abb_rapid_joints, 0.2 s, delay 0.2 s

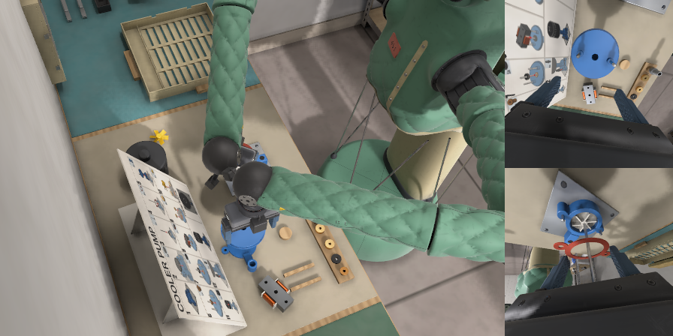R joints 119 -3 -124 82 -42 101 16, 689 129 108, -41 -48 -77, 76 -65 0, 75. L joints -48 126 52 103 111 -83 -48, 757 385 179, 0 0 -100, -100 -5 0, 100. Torso joints 549. Base. Camera 987 877 1306, -22 -49 -85, -94 34 5
T_ROB_R: MoveAbsJ [118.6,-2.7,-124.0,81.6,-42.0,101.5,16.0], vmax, fine, tool0;
T_ROB_R: g_MoveTo 74.9;
T_ROB_L: MoveAbsJ [-48.1,125.6,51.5,102.9,111.4,-82.7,-48.0], vmax, fine, tool0;
T_ROB_L: g_MoveTo 99.5;
Set_torso [548.7];
Set_base [0.0,0.0,0.0];

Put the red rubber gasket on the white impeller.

T_ROB_R: MoveAbsJ [115.8,-2.9,-124.8,82.0,-43.9,99.0,16.6], vmax, fine, tool0;
T_ROB_R: g_MoveTo 72.9;
T_ROB_L: MoveAbsJ [-48.0,125.5,51.5,102.9,111.4,-82.8,-48.0], vmax, fine, tool0;
